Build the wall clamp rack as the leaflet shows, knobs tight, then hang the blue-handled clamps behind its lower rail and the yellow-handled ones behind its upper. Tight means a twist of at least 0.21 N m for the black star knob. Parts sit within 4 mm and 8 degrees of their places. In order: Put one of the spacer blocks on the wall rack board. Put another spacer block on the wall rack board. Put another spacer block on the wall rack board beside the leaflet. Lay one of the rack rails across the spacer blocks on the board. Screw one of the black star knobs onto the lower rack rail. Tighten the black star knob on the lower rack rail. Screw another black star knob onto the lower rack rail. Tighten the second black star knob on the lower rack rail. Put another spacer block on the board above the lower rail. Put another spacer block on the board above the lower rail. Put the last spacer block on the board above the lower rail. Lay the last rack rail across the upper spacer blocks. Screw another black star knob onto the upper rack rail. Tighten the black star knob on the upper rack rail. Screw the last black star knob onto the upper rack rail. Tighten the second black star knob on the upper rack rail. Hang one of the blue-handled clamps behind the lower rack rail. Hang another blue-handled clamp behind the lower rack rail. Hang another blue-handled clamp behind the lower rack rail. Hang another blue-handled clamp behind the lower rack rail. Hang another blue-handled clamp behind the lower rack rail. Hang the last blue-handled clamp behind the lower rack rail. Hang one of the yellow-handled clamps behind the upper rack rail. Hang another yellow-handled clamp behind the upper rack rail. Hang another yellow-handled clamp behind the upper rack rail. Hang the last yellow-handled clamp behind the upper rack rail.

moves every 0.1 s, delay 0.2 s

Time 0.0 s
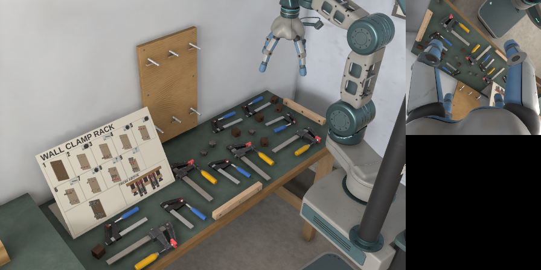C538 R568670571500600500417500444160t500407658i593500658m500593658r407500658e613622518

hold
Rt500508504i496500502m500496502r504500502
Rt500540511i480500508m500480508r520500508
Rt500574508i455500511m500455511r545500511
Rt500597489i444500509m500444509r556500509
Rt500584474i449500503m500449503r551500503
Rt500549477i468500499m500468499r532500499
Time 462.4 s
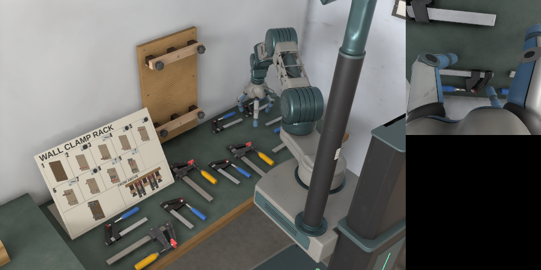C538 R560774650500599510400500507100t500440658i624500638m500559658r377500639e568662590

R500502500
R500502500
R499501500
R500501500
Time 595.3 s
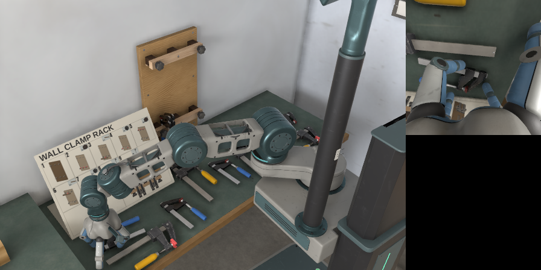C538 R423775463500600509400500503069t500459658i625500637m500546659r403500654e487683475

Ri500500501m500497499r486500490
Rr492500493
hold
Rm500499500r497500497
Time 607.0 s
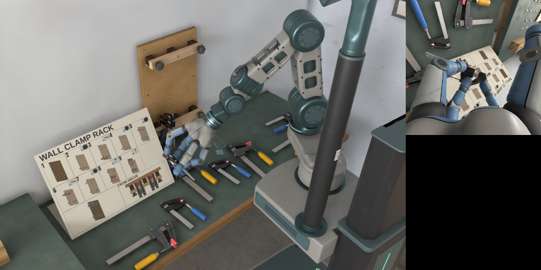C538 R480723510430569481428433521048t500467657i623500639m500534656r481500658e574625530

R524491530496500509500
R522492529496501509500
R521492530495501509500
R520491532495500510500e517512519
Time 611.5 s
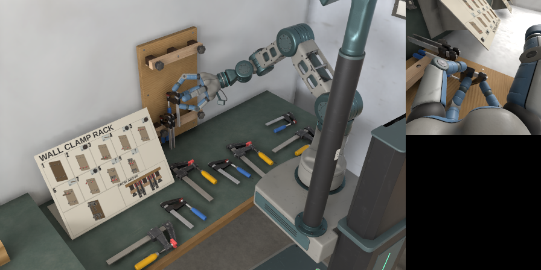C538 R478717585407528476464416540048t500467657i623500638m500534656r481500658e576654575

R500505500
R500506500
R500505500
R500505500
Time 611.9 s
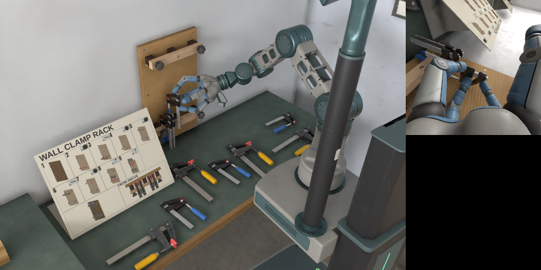C538 R478719585407528476464416540048t500467657i623500638m500534656r481500658e576655576

R500505500
R500505500e502506499
R501505500e502506500
R501505500
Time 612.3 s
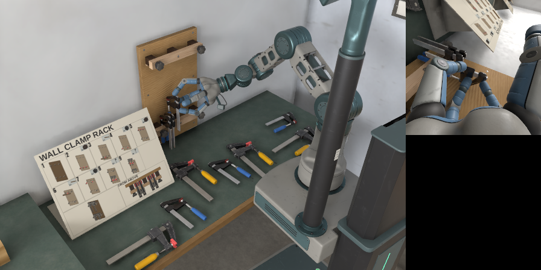C538 R478721585407528476464416540048t500467657i623500638m500534656r481500658e575657576

R500506500
R500506500
R500505500
R500505500
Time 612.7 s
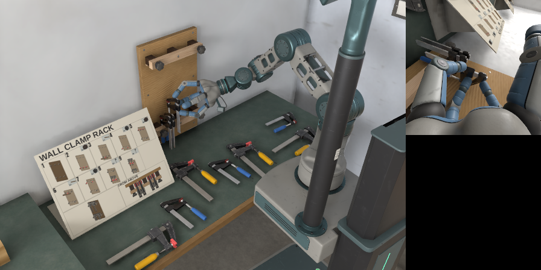C538 R478724585407528476464416540048t500467657i623500638m500534656r481500658e575659577

R500506499
R501505500
R500505500
R500505500
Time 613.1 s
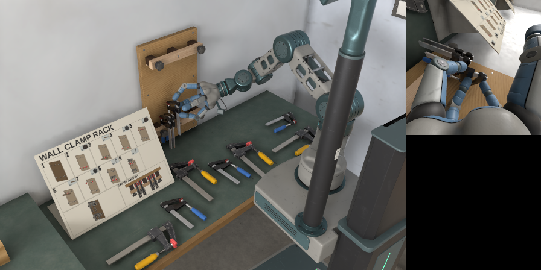C538 R478726585407528476464416540048t500467657i623500638m500534656r481500658e575661578

R500506500
R501505500
R500505500
R500505500
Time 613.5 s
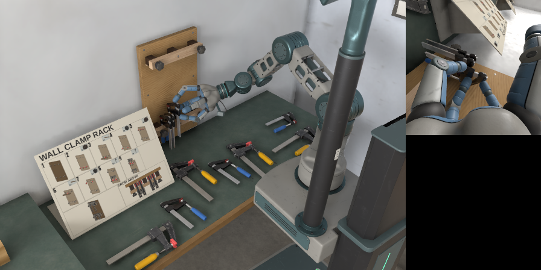C538 R478729585407528476464416540048t500467657i623500638m500534656r481500658e574663578

R500506500
R500506500
R500505500
R500505500
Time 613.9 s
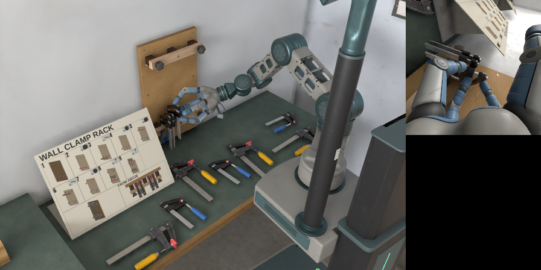C538 R478732585407528476464416540048t500467657i623500638m500534656r481500658e573665579

R500505499
R500506499
R500506499
R500505500
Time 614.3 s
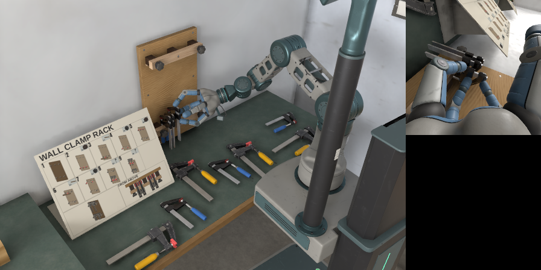C538 R478734585407528476464416540048t500467657i623500638m500534656r481500658e573666580

R500505500
R500505500
R500504500
R501502501
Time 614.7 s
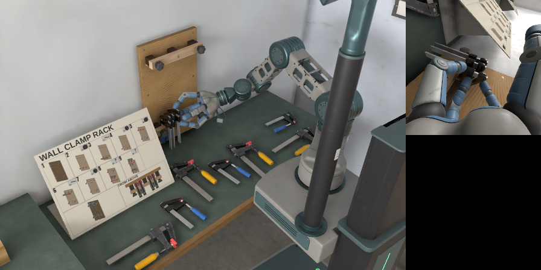C538 R478737585407528476464416540048t500467657i623500638m500534656r481500658e572668581

R501501501
R500501500
R500501500
R500501500
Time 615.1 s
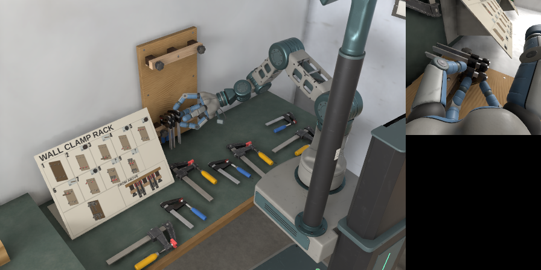C538 R478737585407528476464416540048t500467657i623500638m500534656r481500658e572669581

R501501500
R500501499
R500501499
R500501500
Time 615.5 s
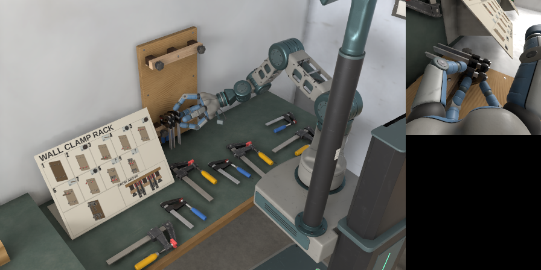C538 R478738585407528476464416540048t500467657i623500638m500534656r481500658e572669581

R501501500
R500501500
R500501500
R500500500
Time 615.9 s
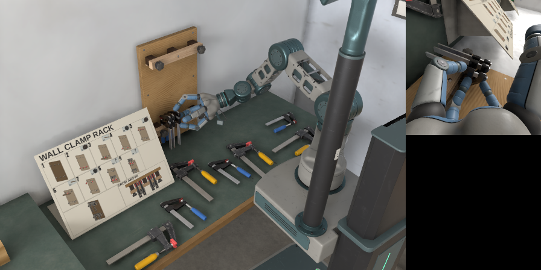C538 R478738585407528476465415540048t500467657i623500638m500534656r481500658e572670581

hold
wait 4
Rt500491500m500503499r495500500
Rt500487500m500506499
Rt500487500r495500499
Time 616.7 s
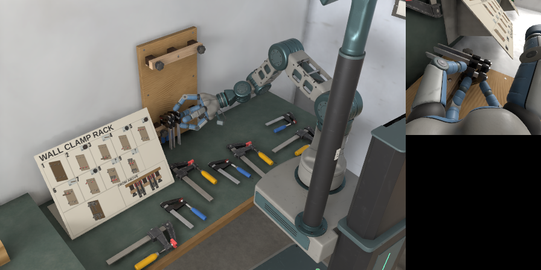C538 R478738585407528476465415540052t500463657i623500638m500534656r480500658e572670581

Rt500489500m500507500r495500500
Rt500497500m500509501r497500500
Rm500506502
Rt500502501r499500500
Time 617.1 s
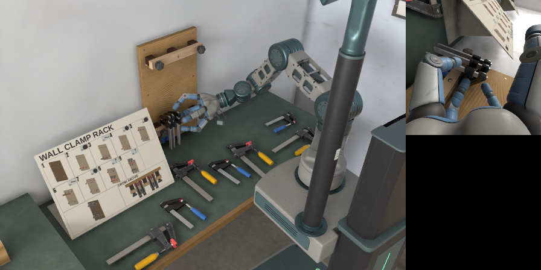C538 R478738585407528476465416540073t500452657i623500638m500543656r475500658e572670581

hold
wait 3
R505497501
R510494503t500499500
R517491505
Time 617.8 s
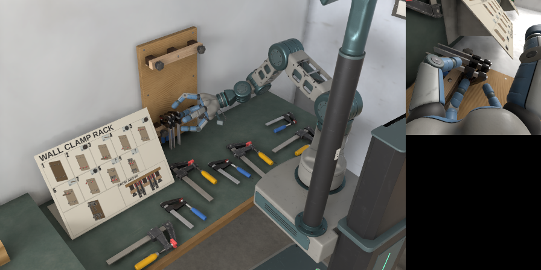C538 R478738585407528476465416540073t500453658i623500638m500546657r474500658e573669581

R520489506
R522488506
R521488505
R517490504
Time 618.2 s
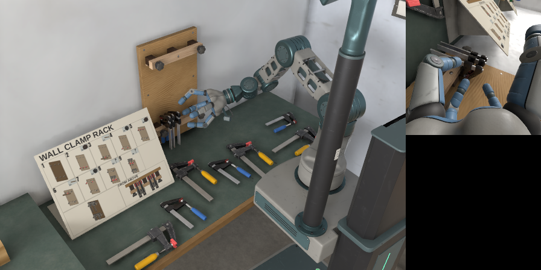C538 R488733587407528477465416540074t500452658i623500638m500546657r474500658e580666581

R512493503
R506496502
hold
hold
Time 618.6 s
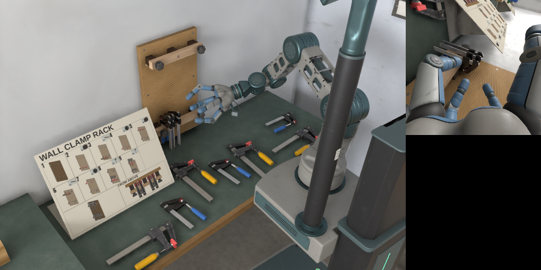C538 R492730588407528476465416540074t500452658i623500638m500546657r474500658e584663581

hold
R507497495500501499500t500506500i501500499m500496500r420500494
R516494490499503497500r402500480
R526489483499505494500t500501500m500499500
R530487477498506491500t500504499i500500501m500492499r461500478
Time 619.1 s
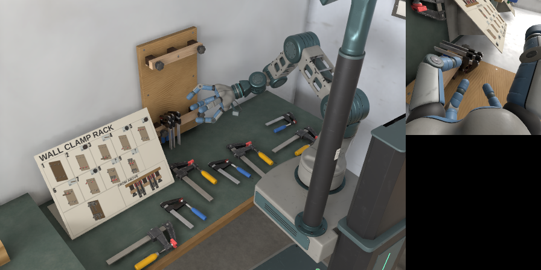C538 R494730587407529477464416541070t500455658i623500638m500544657r439500664e587660579

R527489473497507489500t500501500i499500502m500499500r488500491
R522494471496508488500i500500501r495500496
R514499471496509487500i501500499r498500498
R508502471497509486500i501500499r498500499
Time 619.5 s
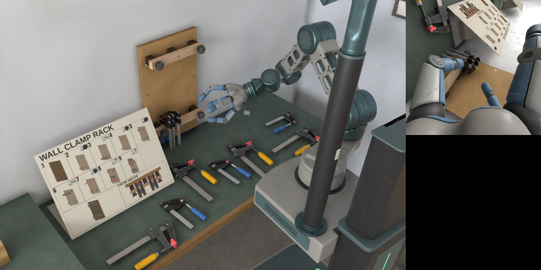C538 R506726577410540486458423548062t500459657i623500639m500540657r378500640e594643565

R502505470497509485500
R498507469496509485500e497476459
R495508468496510485500e497482460
R493508468497510486500e497487463
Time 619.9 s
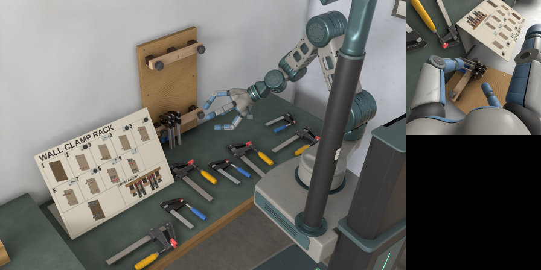C538 R509727565418557495451435558064t500458658i624500638m500541657r376500638e594631548

R489509468497510486500e493491469
R486510469497510486500
R485510470497510486500
R484512470497511485500
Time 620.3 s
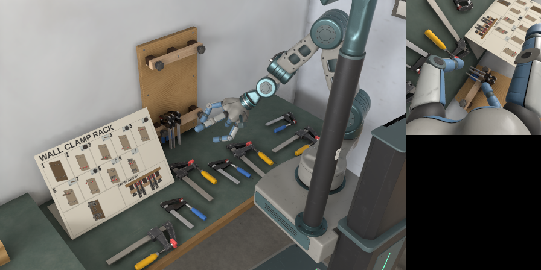C538 R505732552431572502449449569064t500458658i624500638m500541657r376500638e590627535

R483512471497511485500
R482512471497510486500
R482513472497510486500
R481515473497510486500
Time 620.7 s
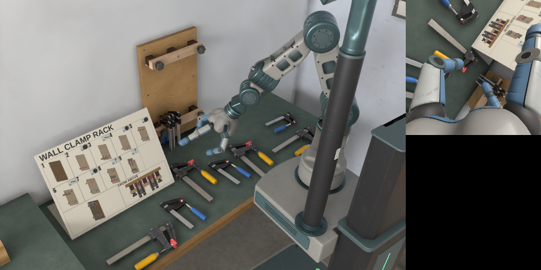C538 R499737539449585508451463579064t500458658i624500638m500541657r376500638e578628530

R480516473497510486500
R478517473497510486500
R477519472497510487500
R475521472496510487500
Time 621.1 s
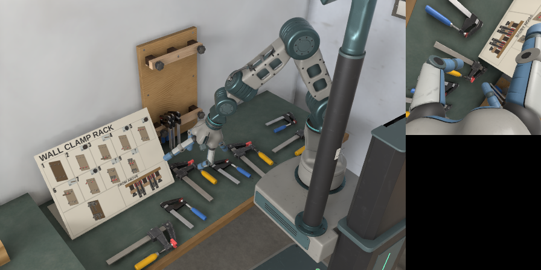C538 R491744528469595509457477588064t500458658i624500638m500541657r376500638e560633526

R474522472496510487500
R472523473497509487500
R472524474497509488500
R473523475497508489500
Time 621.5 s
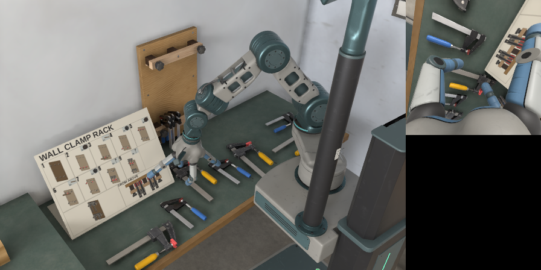C538 R479754514492599507469491595064t500458658i624500638m500541657r376500638e538642520

R478519480497507491500
R483514486498505494500
R491507494499502497500
R497502498
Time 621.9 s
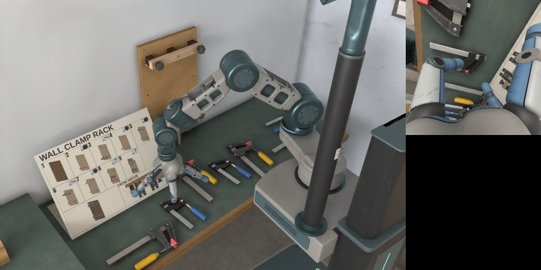C538 R470762506506600504478498598064t500458658i624500638m500541657r376500638e521653516

hold
hold
hold
hold
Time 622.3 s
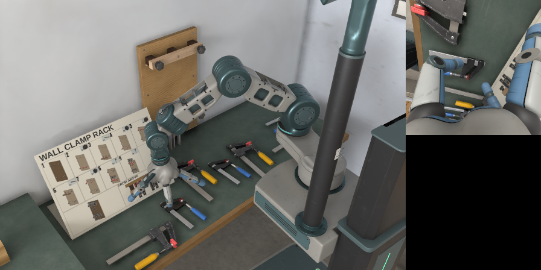C538 R469763505508600503479499598064t500458658i624500638m500541657r376500638e520654516

R500502500
R500505499
R499506499
R499505499
R499505499499501501500
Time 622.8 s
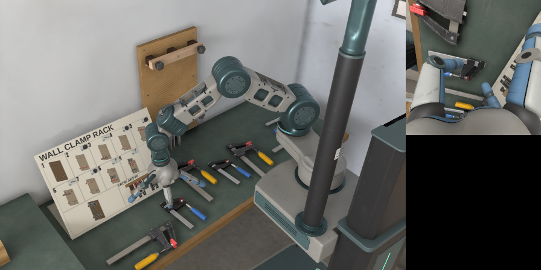C538 R469765505508600503479499598064t500458658i624500638m500541657r376500638e519655515

R499505498
R500505499
R500505499
R500506500
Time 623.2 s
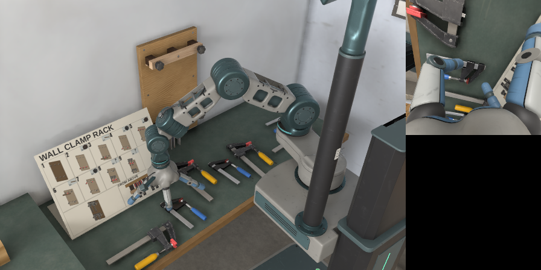C538 R468767504507600502480499598064t500458658i624500638m500541657r376500638e518656515

R500506500
R500506500
R500506500
R500506500
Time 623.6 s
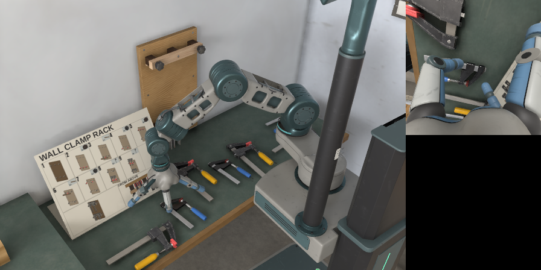C538 R468770504507600502480499598064t500458658i624500638m500541657r376500638e517657515

R500505500
R500505500
R500505500
R500506500
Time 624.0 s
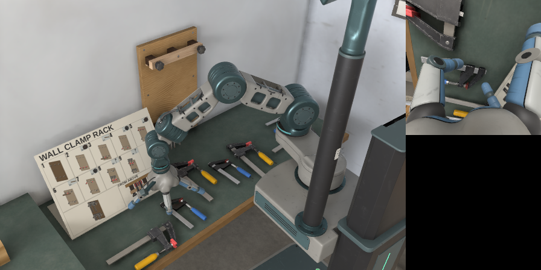C538 R468772504507600502480499598064t500458658i624500638m500541657r376500638e516659515

R500506500
R501505500
R501503500
R500502500
